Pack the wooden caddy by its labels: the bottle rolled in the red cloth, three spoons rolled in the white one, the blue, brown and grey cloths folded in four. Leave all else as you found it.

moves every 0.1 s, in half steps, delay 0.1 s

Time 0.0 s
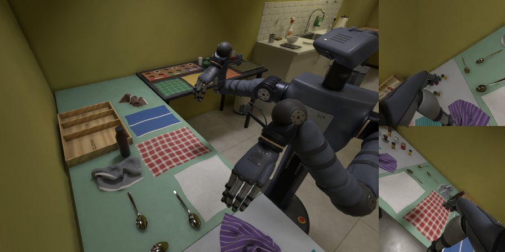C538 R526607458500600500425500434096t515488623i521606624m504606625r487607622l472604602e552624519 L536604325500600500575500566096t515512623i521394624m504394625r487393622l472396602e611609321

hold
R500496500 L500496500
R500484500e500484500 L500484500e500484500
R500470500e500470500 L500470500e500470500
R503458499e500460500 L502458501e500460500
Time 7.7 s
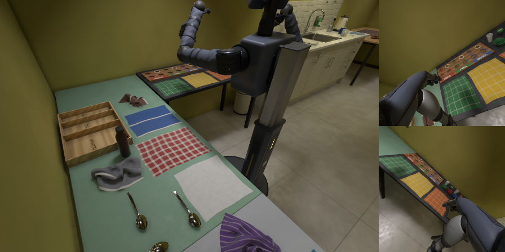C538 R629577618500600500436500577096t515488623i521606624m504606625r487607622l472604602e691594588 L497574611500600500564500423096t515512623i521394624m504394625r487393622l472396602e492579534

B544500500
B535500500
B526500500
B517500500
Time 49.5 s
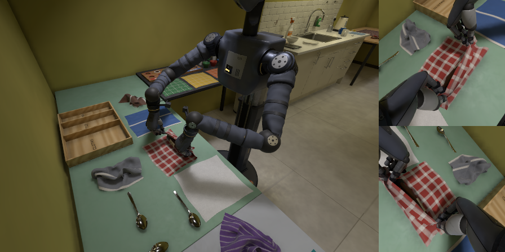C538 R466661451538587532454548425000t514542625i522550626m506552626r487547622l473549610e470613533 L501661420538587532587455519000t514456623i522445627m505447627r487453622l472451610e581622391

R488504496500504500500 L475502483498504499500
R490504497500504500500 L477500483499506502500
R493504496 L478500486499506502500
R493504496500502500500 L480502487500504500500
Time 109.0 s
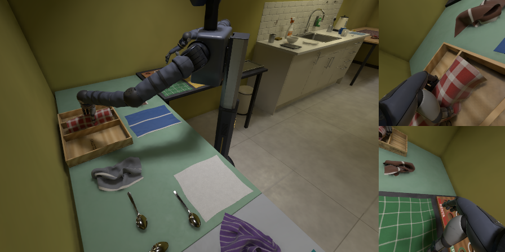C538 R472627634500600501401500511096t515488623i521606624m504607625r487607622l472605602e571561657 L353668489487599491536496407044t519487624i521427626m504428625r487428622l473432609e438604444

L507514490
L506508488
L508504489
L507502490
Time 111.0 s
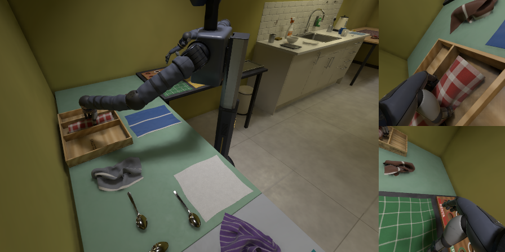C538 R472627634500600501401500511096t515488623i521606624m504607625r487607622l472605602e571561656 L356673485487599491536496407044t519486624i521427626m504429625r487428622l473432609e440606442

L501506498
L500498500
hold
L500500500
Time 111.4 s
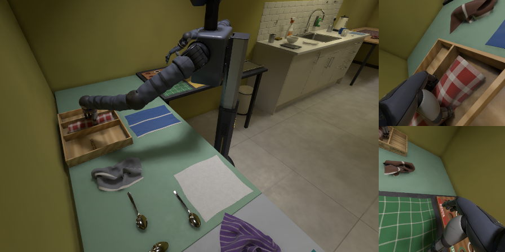C538 R472627634500600501401500511096t515488623i521606624m504607625r487607622l472605602e571561656 L356673485487599490536496407044t519486624i521427626m504429625r487428622l473432609e440606442

hold
hold
hold
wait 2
Lt499462490l500501500
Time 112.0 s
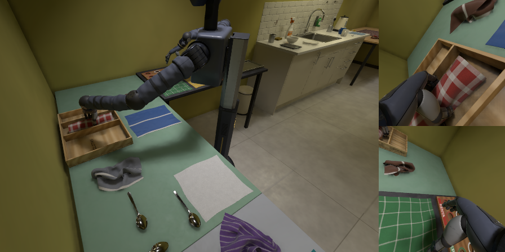C538 R472627634500600501401500511096t515488623i521606624m504607625r487607622l472605602e571561656 L356673485487599491536496407044t519486624i521427626m504429625r487428622l473432609e440606442

Lt498473495i500512498m500504499r500499500l500495501
Lt496493500i500497500m500492500r500490500l500486501
Lt496506500i500487500m500485500r500487500l500483500
L500502500t497509500i500488499m500486500r500487499
Lt498510500i500490499m500490500
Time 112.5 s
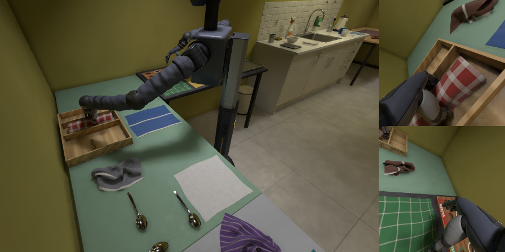C538 R472627634500600501401500511096t515488623i521606624m504607625r487607622l472605602e571561656 L356673485487599491536496407060t515490624i521415626m504415625r487415622l473415610e440606442

Lt499504500i500497500m500496500r500497500
Lt500501500l500499500
hold
Ll500499500
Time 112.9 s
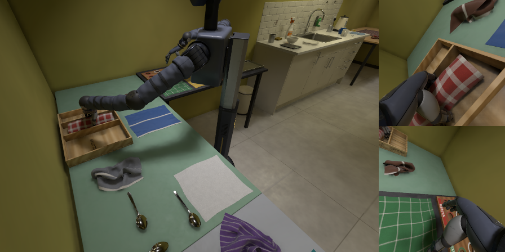C538 R472627634500600501401500511096t515488623i521606624m504607625r487607622l472605602e571561657 L356673485487599491536496407067t515494624i521412626m504413625r487412622l473413609e440606442

Lm501498500l500498500
hold
Ll500499500
hold
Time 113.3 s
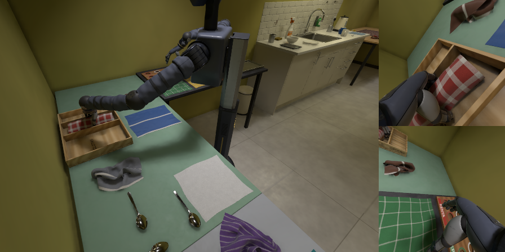C538 R472627634500600501401500511096t515488623i521606624m504607625r487607622l472605602e571561657 L356673485487599491536496407067t515494624i521412626m504413625r487412622l473410609e440606442

hold
L502484501
L503468504
L505450503
L509438505m499500500
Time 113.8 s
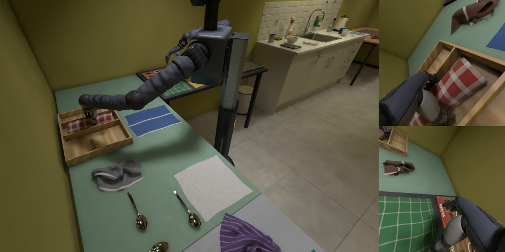C538 R472627634500600501401500511096t515488623i521606624m504607625r487607622l472605602e571561657 L356667486487599491536496407067t515494624i521412626m505412625r487412622l473410609e441604439

L509430505
L512428506500500500500
L517430507
L520436506
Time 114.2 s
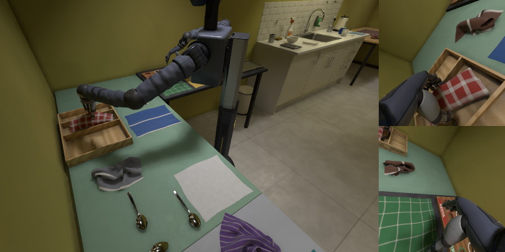C538 R472627634500600501401500511096t515488623i521606624m504607625r487607622l472605602e571561656 L359653487487599490536496407067t515494624i521412626m504412625r487412622l473410609e442599432

L524446506503494499500
L529458506504488497500m500501500
L533464501505482496500e516480465
L538466500505480496500
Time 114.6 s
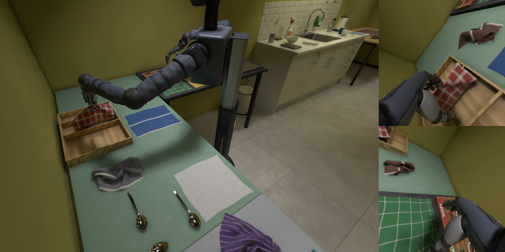C538 R472627634500600501401500511096t515488623i521606624m504607625r487607622l472605602e571561656 L364642488488599491542497409067t515494624i521412626m504412626r487412622l473410609e444595426

L545468496506480497500
L550472495506480497500m500501499
L554472492505478496500
L559474490505478494500
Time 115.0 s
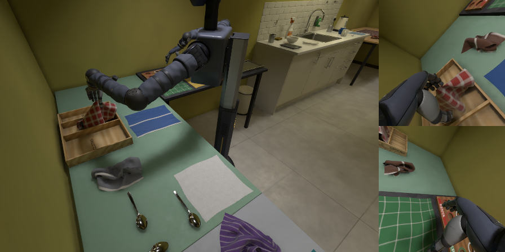C538 R472627634500600501401500511096t515488623i521606624m504607625r487607622l472605602e571561657 L375636487492599493556499417067t515494624i521412626m504413625r487412622l473410609e451591416

L567478488505480494500
L573482486505480496500
L575484485505478496500
L579486483505478496500m500500501
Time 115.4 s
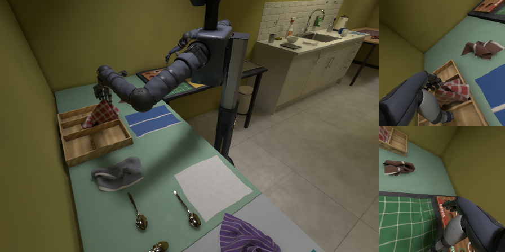C538 R472627634500600501401500511096t515488623i521606624m504607625r487607622l472605602e571561657 L390631485496600496568500427067t515494624i521412626m504413625r487412622l473410609e460584406

L576490483505482496500
L568494486505484496500
L551498488505488496500
L536500492502492496500
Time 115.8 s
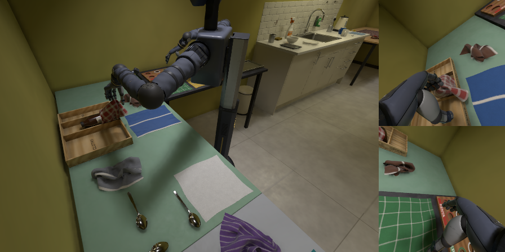C538 R472627634500600501401500511096t515488623i521606624m504607625r487607622l472605602e571561657 L406629482499600499578501437067t515494624i521412626m504413626r487412622l473411609e470575399

L518500496501496498500
hold
L500502500
hold
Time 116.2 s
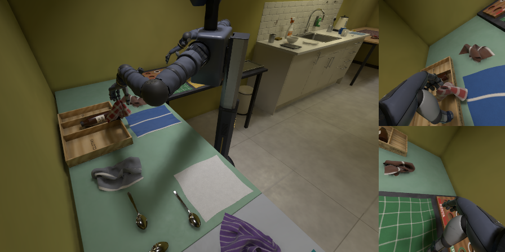C538 R472627634500600501401500511096t515488623i521606624m504607625r487607622l472605602e571561657 L409629481500600500580500439067t515494624i521412626m504413626r487412622l473410609e472573398

hold
hold
hold
hold
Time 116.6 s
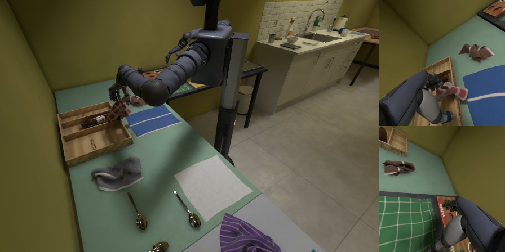C538 R472627634500600501401500511096t515488623i521606624m504607625r487607622l472605602e571561656 L409629481500600500579500439067t515494624i521412626m504413626r487412622l473410609e472573398

hold
hold
hold
hold
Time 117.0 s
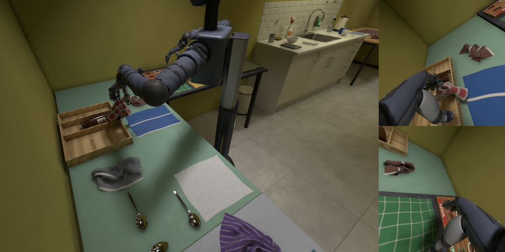C538 R472627634500600501401500511096t515488623i521606624m504607625r487607622l472605602e571561656 L409629481500600500579500439067t515494624i521412626m504413626r487412622l473410609e472573398

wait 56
L500498500
R500492500e500492500 L500492500e500490500
R500478500e500478500 L500478500e500476500
R500464500e500464500 L500464500e500464500
R503454499e501458498 L500452500e500458500
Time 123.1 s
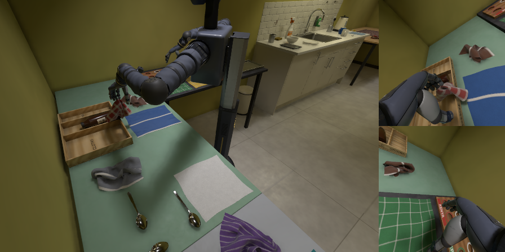C538 R472623634500600501401500511096t515488623i521606624m504607625r487607622l472605602e571557656 L409626481500600500579500439067t515494624i521412626m504413626r487412622l473410609e472569398

R502448501e503456499 L500446500e500456500
R500450500e500456500 L503450499e500456500
R500456500e500458500 L500456500e500458500
R500460500e500458500 L500460500e500458500
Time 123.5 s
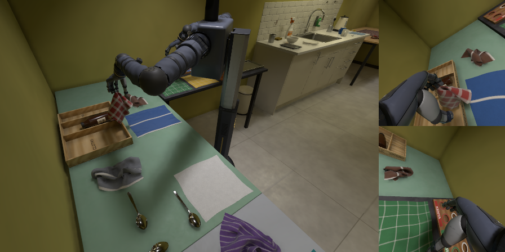C538 R472612634500600501401500511096t515488623i521606624m504607625r487607622l472605602e572547656 L410614481500600500579500439067t515494624i521412626m504413626r487412622l473411609e472559398

R500460500e500458500 L500460500e500458500
R500460500e500460500 L500460500e500458500
R500466500e497462501 L500466500e500460500
R500480500e496468503 L500478500e500470500
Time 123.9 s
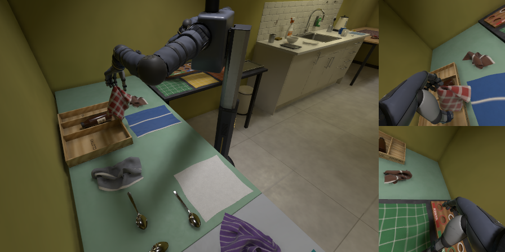C538 R472603634500600501401500511096t515488623i521606624m504607625r487607622l472605602e571538656 L410605481500600500579500439067t515494624i521412626m504413626r487412622l473411609e472550398

L500494500
R500500500
hold
hold
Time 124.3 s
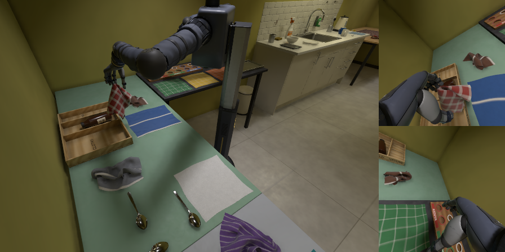C538 R472602634500600501401500511096t515488623i521606624m504607625r487607622l472605602e571536657 L409604481500600500579500439067t515494624i521412626m504413626r487412622l473410609e472548398

hold
L503498499
L511498492
L521500482500498500500
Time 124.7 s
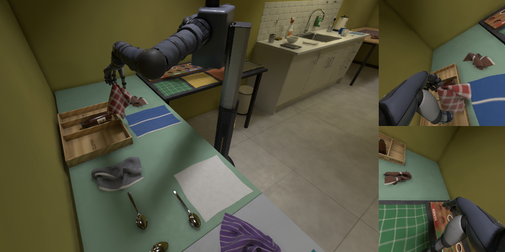C538 R472602634500600501401500511096t515488623i521606624m504607625r487607622l472605602e571536657 L410604481500600500579500439067t515494624i521412626m504413626r487412622l473410609e473547397

L535500471500496500500
L545498465500494500500
L549498462500494500500e553438485
L547498461500494500500
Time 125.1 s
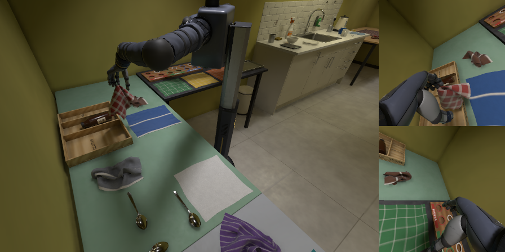C538 R472602634500600501401500511096t515488623i521606624m504607625r487607622l472605602e571536657 L418604474500600500582500442067t515494624i521412626m504413626r487412622l473411609e482535394

L547498461500494500500
L547500461501494498500
L547500461501494498500
L547500461500494500500
